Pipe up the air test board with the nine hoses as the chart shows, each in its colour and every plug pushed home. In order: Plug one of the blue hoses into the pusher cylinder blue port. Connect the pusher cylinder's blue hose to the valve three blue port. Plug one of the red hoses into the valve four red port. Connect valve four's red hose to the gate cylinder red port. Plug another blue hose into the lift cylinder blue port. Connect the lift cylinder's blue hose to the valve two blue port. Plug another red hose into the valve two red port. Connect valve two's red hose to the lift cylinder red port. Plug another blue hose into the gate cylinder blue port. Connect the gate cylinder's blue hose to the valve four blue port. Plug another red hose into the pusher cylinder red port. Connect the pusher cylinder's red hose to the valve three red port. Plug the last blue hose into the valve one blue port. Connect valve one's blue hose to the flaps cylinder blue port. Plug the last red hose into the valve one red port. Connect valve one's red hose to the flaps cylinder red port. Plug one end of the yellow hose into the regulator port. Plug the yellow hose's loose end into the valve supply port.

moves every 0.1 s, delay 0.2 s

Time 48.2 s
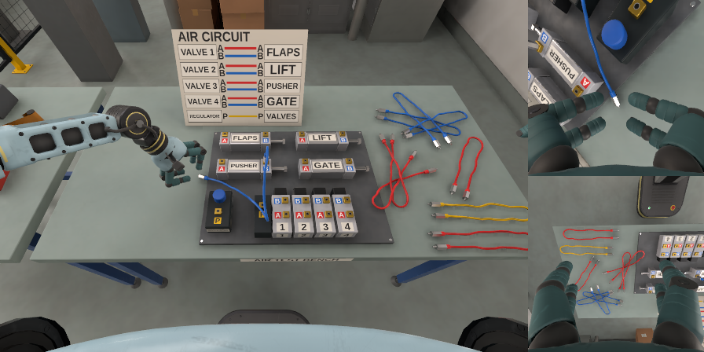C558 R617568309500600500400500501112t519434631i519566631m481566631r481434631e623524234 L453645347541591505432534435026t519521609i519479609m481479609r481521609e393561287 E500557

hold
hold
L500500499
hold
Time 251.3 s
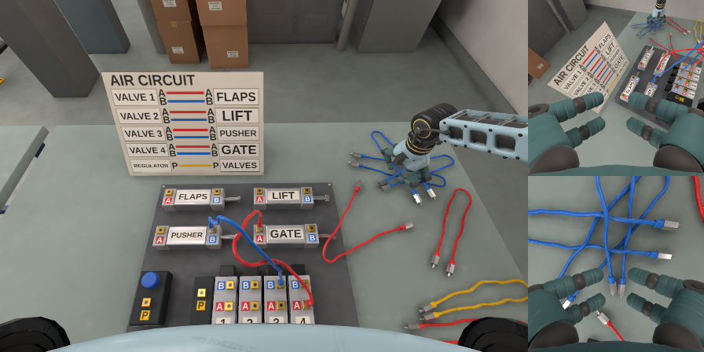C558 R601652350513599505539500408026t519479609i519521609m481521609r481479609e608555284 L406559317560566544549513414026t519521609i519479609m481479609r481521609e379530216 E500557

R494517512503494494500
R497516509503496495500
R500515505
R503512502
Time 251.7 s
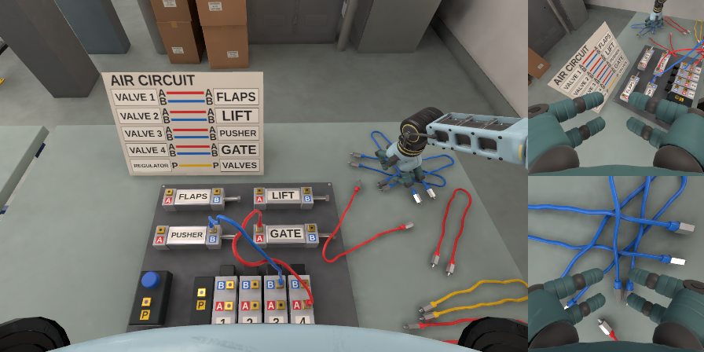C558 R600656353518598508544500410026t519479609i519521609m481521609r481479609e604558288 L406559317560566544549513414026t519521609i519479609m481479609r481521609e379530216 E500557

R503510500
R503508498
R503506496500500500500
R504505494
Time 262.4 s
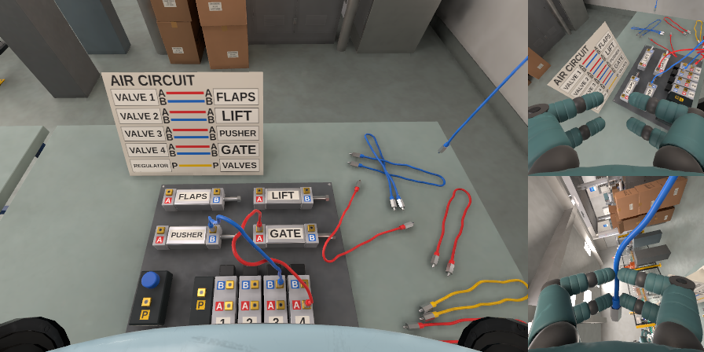C558 R606530353447500585483598489002t519492610i519509609m481511609r481489609e627540231 L406559317560566544549513414026t519521609i519479609m481479609r481521609e378530216 E500557

R499499498
hold
hold
hold
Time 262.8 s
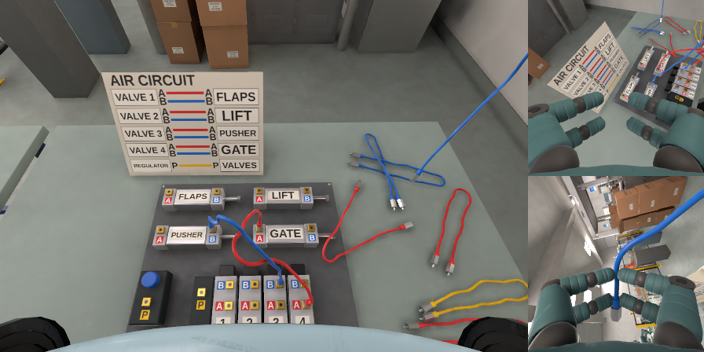C558 R606530353447500585482598489002t519492610i519509609m481511609r481489609e627540231 L406559317560566544549513414026t519521609i519479609m481479609r481521609e378530216 E500557

hold
hold
hold
hold
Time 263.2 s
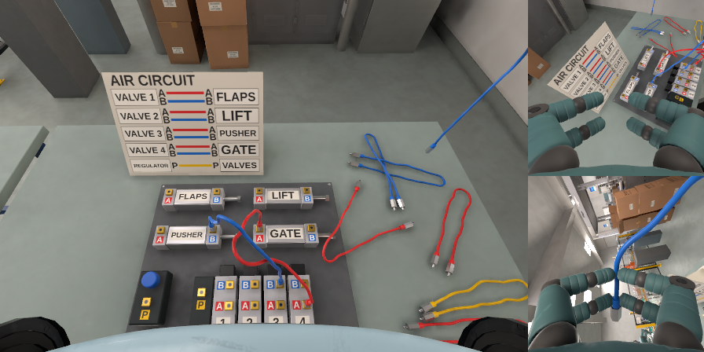C558 R606530353447500585482598489002t519492610i519509609m481511609r481489609e627540231 L406559317560566544549513414026t519521609i519479609m481479609r481521609e378530216 E500557

hold
hold
hold
hold
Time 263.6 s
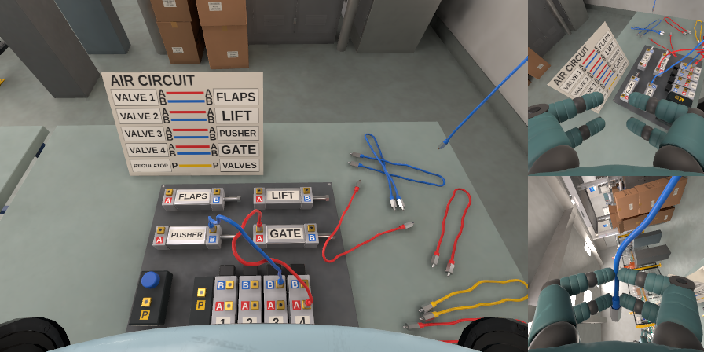C558 R606530353447500585482598489002t519492610i519509609m481511609r481489609e627540231 L406559317560566544549513414026t519521609i519479609m481479609r481521609e378530216 E500557

hold
hold
hold
hold
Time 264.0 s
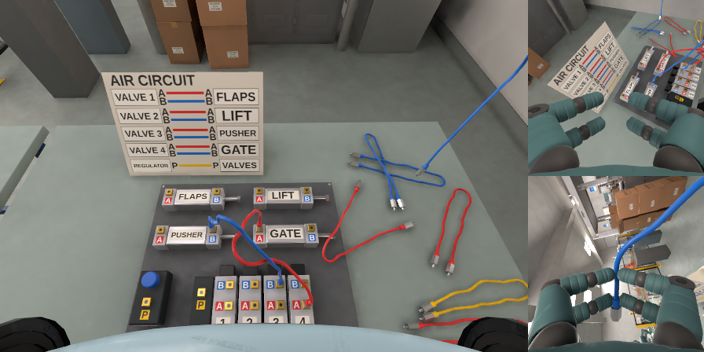C558 R606530353447500585482598489002t519492610i519509609m481511609r481489609e627540231 L406559317560566544549513414026t519521609i519479609m481479609r481521609e378530216 E500557

hold
hold
hold
hold
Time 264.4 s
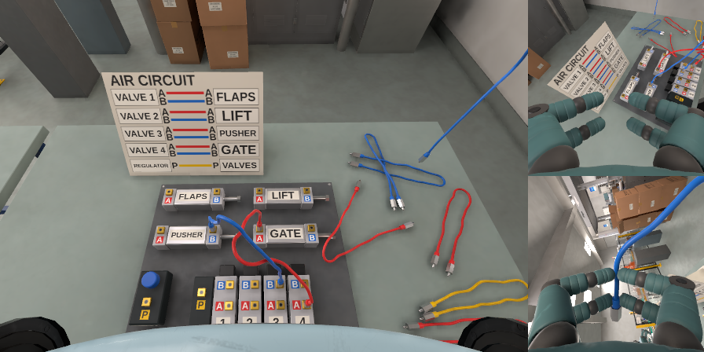C558 R606530353447500585482598489002t519492610i519509609m481511609r481489609e627540231 L406559317560566544549513414026t519521609i519479609m481479609r481521609e378530216 E500557

hold
hold
hold
hold
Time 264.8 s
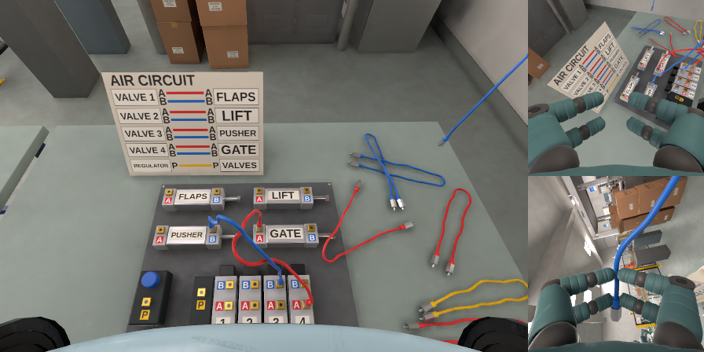C558 R606530353447500585482598489002t519492610i519509609m481511609r481489609e627540231 L406559317560566544549513414026t519521609i519479609m481479609r481521609e378530216 E500557

hold
hold
hold
hold
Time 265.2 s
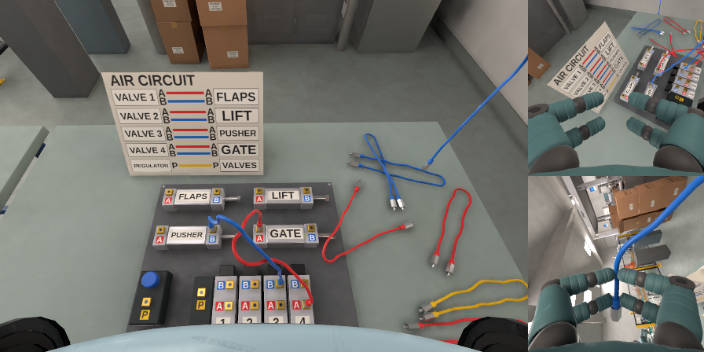C558 R606530353447500585482598489002t519492610i519509609m481511609r481489609e627540231 L406559317560566544549513414026t519521609i519479609m481479609r481521609e378530216 E500557

hold
hold
hold
hold
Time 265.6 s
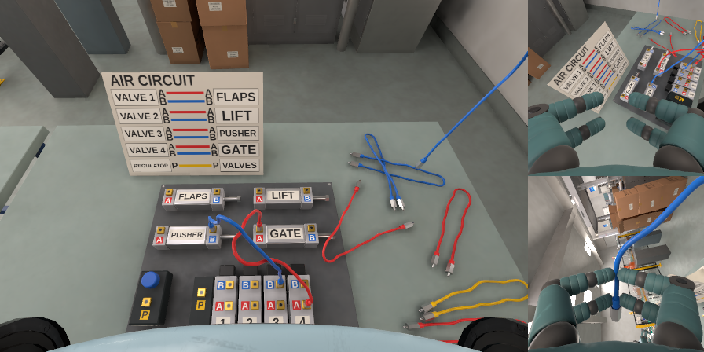C558 R606530353447500585482598489002t519492610i519509609m481511609r481489609e627540231 L406559317560566544549513414026t519521609i519479609m481479609r481521609e378530216 E500557

hold
hold
hold
hold
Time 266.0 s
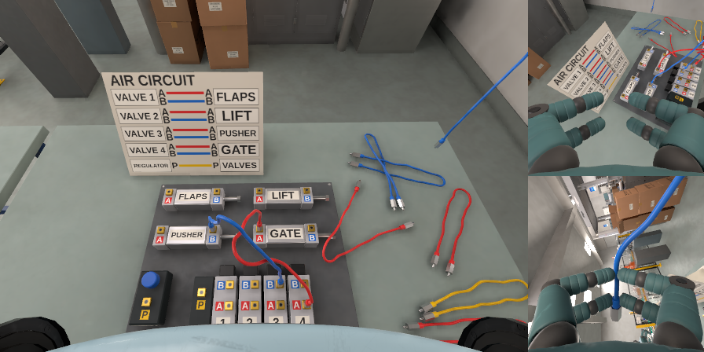C558 R606530353447500585482598489002t519492610i519509609m481511609r481489609e627540231 L406559317560566544549513414026t519521609i519479609m481479609r481521609e378530216 E500557

hold
hold
hold
hold
